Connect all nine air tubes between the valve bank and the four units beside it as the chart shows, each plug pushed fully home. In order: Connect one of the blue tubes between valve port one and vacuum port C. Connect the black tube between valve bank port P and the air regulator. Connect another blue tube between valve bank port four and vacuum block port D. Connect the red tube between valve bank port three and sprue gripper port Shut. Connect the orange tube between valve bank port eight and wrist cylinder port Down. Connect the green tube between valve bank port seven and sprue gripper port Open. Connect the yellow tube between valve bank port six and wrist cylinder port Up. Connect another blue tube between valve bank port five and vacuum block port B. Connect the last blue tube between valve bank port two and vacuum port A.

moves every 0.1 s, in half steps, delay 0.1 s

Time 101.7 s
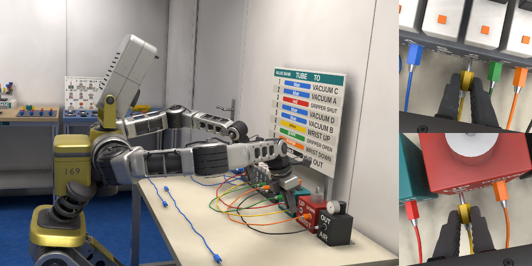C512 R583619558536593511531499405015e513565500 L561619627536593511530500405015e482566663

R510500505 L511500502
R512498504 L511500502
R515498505 L512500504
R517496505 L514500503
R517496505 L517500505
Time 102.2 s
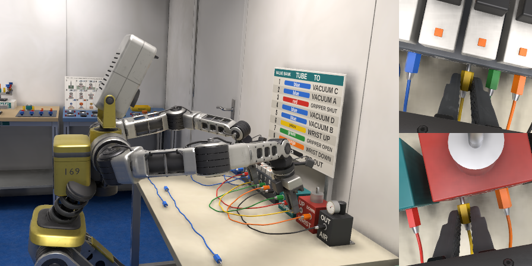C512 R585619559535593511531499405015e514566503 L563619628535593511530500405015e483567661

R517496505 L517498505
R519496506502500495500 L519498506501500496500
R522496507 L521498505
hold
R511496502 L511498502
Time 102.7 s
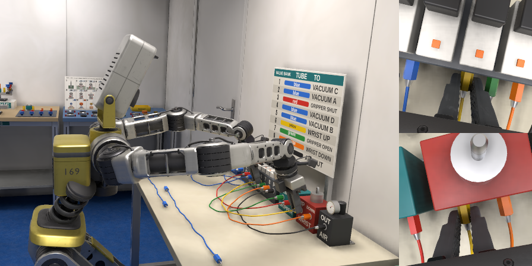C512 R587619560534593511531500405015e515566505 L565619628535593512530501405015e484567658

R507496502 L507498502
R503496501 L502500499
R499496498501500497500 L497500499
R497496499
hold
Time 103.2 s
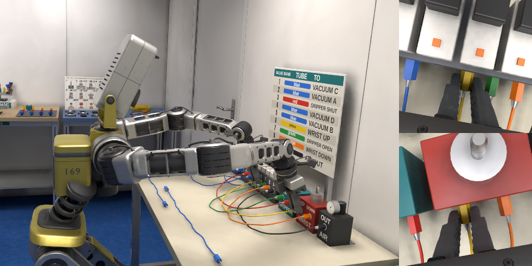C512 R587619560535593511531500405015e515566504 L565619628537592512530500405015e484567660

hold
R500498500
hold
L497500499499500503500
hold
hold
L497500499500500500500
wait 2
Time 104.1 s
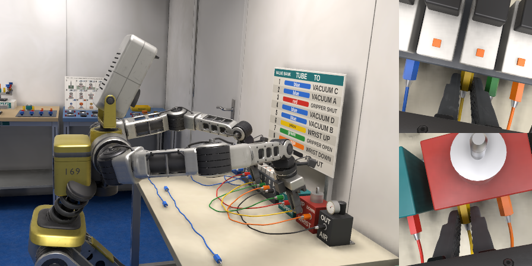C512 R587619560535593511531500405015e515566504 L565619628536592511530500405014e484567660

R500500500500500500510 L497500499500500500510
R500500500500500500506 L497500499500500500506
hold
hold
hold
R495490498 L496490499
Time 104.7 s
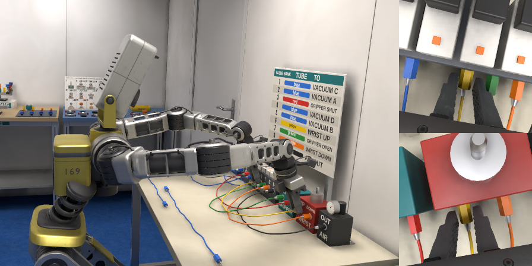C512 R587619560535593511531500405021e515566504 L565619628536592511530500405020e484567660

R487474494 L489476498
R472460482500508500500 L468464493500494500500
R453456464500518500500 L443458489501484502500
R441464453500526500500 L428464488501474502500
R437478448500532500500 L424476489500466500500
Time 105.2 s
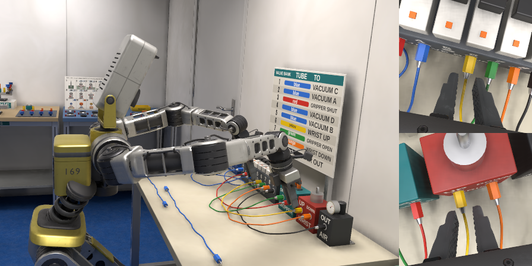C512 R581612556536593509525500403021e511563498 L558613627535593513535500406020e481562663

R439490448500536500500 L425490491500462500500
R441496449501536502500 L426496490501460502500
R442500451501536502500 L428500490501460502500
R444500450500536500504e467500463 L428500490500462500504
R444500452498536501500 L429500492500462500500
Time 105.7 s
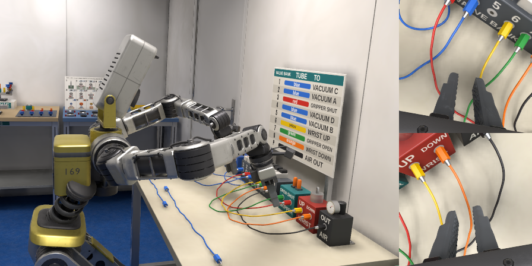C512 R564609542538593498493500400021e502563485 L538609624529593524564500424020e477555667

R444500452499538503508 L431500491499462503506
R444502452501538502500 L433502490499462503500
R445500454500536500506 L433500490500462500506
R447500453500536500500 L433498490500462500500
R448500455500536500507 L435500490501462502507e493482492
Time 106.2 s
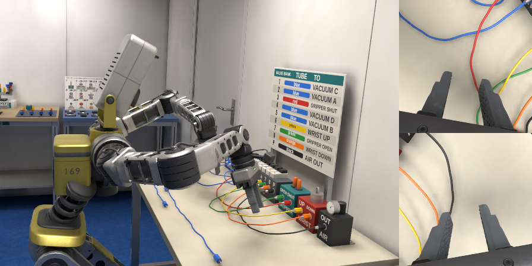C512 R549609529535593485460500408036e493566476 L519609621519593532587499450036e475551667

R448500455499536503500 L435500490501462502500
R448500455499536503507 L433500490500462500507
R448502455500536500500 L435500490500462500500
R448504455500536500506 L436502489498460501506
R448508455500536500500 L437506491498460501500
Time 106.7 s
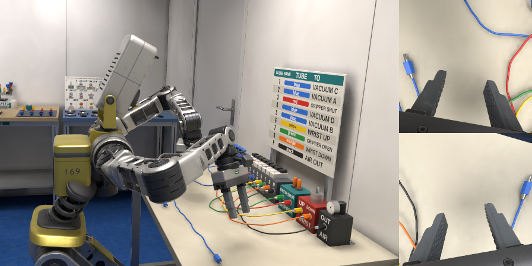C512 R535609517528593475432500427050e485572469 L501609619507593537599499484050e473547666

R450512456498536501504 L438512493501462502503
R457514462499532503500 L446514492501468502500
R469512473501524502500 L459514493500476500500
R479510484500516500500 L469512496500480500500
R488506490500508500500 L473510497500482500500
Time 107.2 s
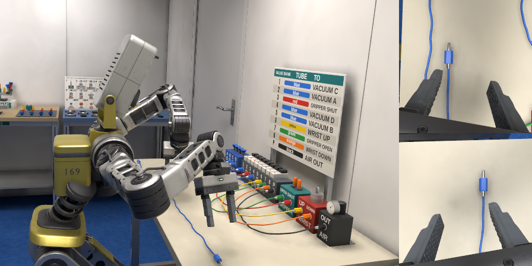C512 R523612507519593468413500450060e477579464 L486612617495593537599500515059e473545665

L484506497
L496502499500496500500
hold
L500500500
R500502500500500500463 L498502501500500500463
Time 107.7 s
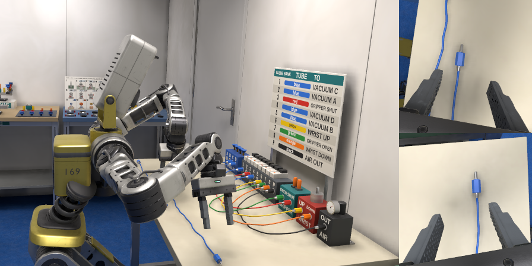C512 R521612506518593467412500453060e476580464 L483614617492593536597499523059e473545665

R499512492500502500500 L493504509500498500500
R500526481500506500500 L487510517501494502500
R499538467500514500500 L482526521501492502500
R498546454500518500500 L481540524500492500500
R497546456500518500500 L486546520500492500500
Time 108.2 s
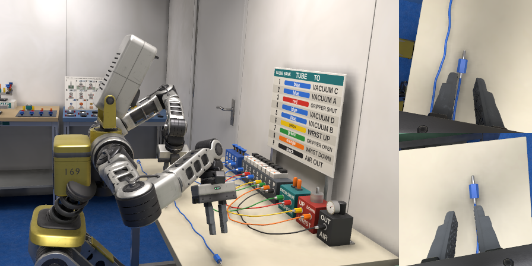C512 R521617502516593466409500458023e473583462 L480616619490593536596500527022e472546668

R499542467500514500500 L490546514
R500536483 L496542506500498500500
R501528496500502500500 L499534503
R500518500 L500524500
R500510500 L500514500
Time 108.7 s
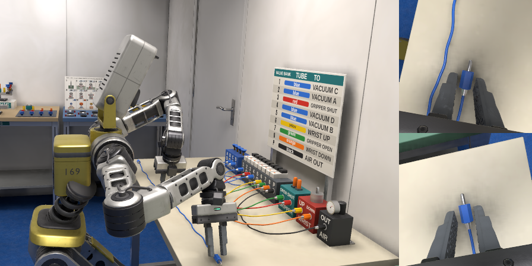C512 R521628494512593465406500467023e467588461 L478628623488593536595500531022e474552670

R498506501
hold
L500500500
R500500500500500500489 L500500500500500500489
hold
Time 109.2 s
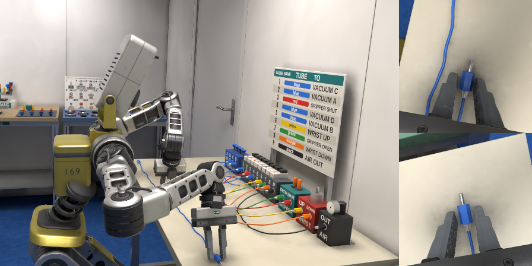C512 R521630495512593465406500467023e466588460 L478630623488593536595500531022e475553670

hold
hold
R500498500500500500496
hold
R503498501 L500498500
R505486507 L506486504
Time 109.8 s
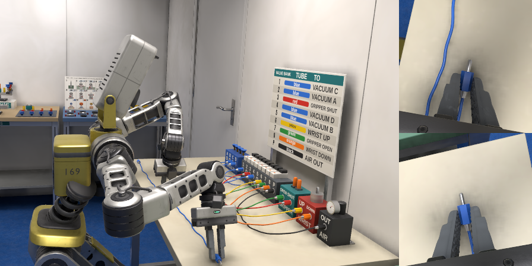C512 R521629494512593465405500467015e466588460 L478630623488593536595500531015e475553670

R508472516500496500500 L512470510500502500500
R515454541500490500500 L521454524500510500500
R524442566500482500500 L533444539500518500500
R531442585500476500500 L542442551500524500500e461480540
R531448593500474500500 L543448555500528500500e461484540
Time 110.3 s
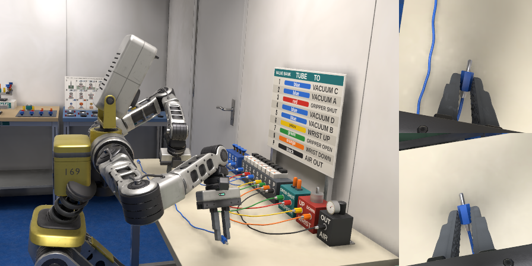C512 R525619505516593466409500458015e475582463 L484619629492593536598500522015e470549675

R531456597500470500500e573432550 L546458558500530500500e465494538
R532466601500468500500e567436557 L547466560500532500500
R531476604500466500500e563444562 L548476561500534500500
R532486607502466499500e559452568 L548486561500536500500
R532492607502464499500 L548494561500536500500
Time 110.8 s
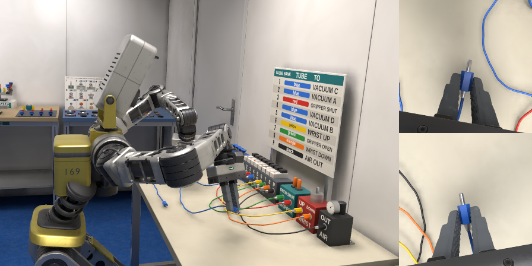C512 R534609532525593471425500434015e495565478 L496609645503593537600500492015e460548686

R530498608502464499500 L548498561502536499500
R530502608502464499500 L548500563502536499500
R531502610500464500500 L546500564500538500500
R531500610500464500500 L546502562500538500500
R529500611502462499500e531488580 L544502563500538500500
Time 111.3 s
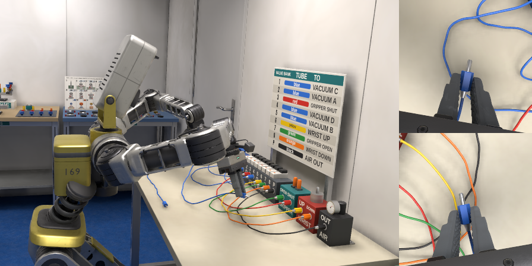C512 R542609562532593481450499413015e509557499 L509609662515593534591500459015e453554695

R529500609502462499500e525490580 L544500563500538500500
R529500609502462499500e521494582 L542498564500538500500
R527500609502462499500 L542500564499538498500
R525500610502462499500 L541500562499538498500
R523500611501462497500 L539500562500538500500
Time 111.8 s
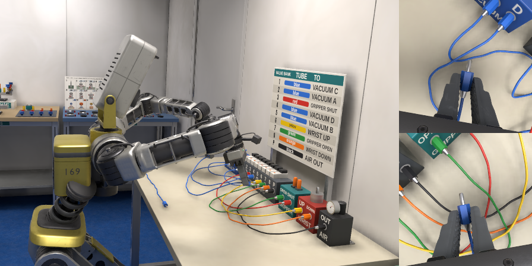C512 R549609591536593494483500401015e516555521 L521609679526593527572500430015e446560702

R520500610499462498500 L537500561500538500500
R518502608500462500500 L532502561499538498500e484510510
R513506608502464499500 L527506558501538497500
R511518600502466499500 L522516556502536499500
R507528591501470497500 L520528548500532500500
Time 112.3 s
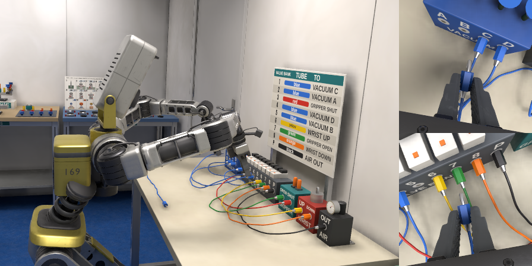C512 R553610621536593507517500402015e517559545 L530610695534593516543500410015e442564705

R510536569501478497500 L518536538500522500500
R514536544499488498500 L516536526500512500500
R516530520500496500500 L516528514
R513518508 L513518506
R509508501 L505510502
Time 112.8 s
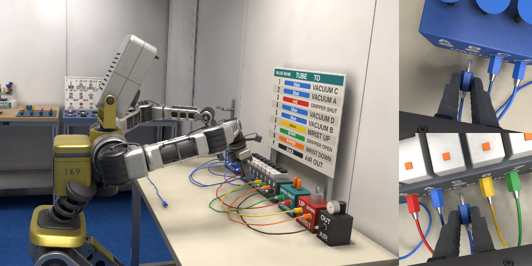C512 R556618635535593511531500405015e516566559 L535618703535593511530500405015e443569705

hold
L500500500
hold
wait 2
R500502500500498500490 L502500499500502500490
R503504501 L506500500
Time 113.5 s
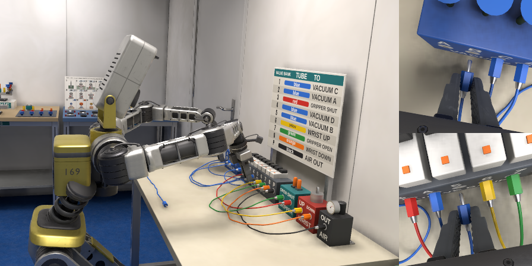C512 R557619635535593512531500405015e516567560 L535619703535593511530500405015e444569705

R506504504501498497500 L509500501500502500500
R508502505 L510500503
R510502503 L510500505
R510500503 L510500505
R510500505 L511500502
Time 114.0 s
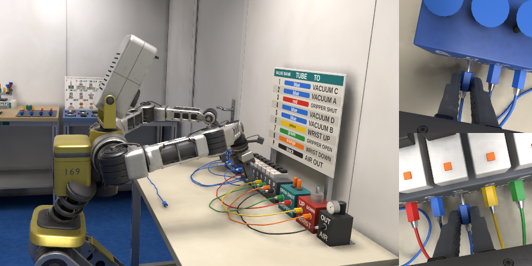C512 R559620635536592512532500405015e516567560 L537619704535593511529500404015e446569704

R512500504 L511498502
R513500506 L511498502
R515500505 L514498503
R515500505 L517498505
R515500505 L517498505
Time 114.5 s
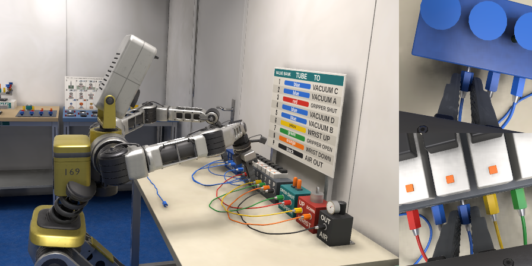C512 R561619636535593512532500405015e515568563 L539619704534593511529500404015e448569703

R520500508 L519498506502500495500
R520500508 L521498505
R517500507
R510500505 L511498502
R505500502 L506498500
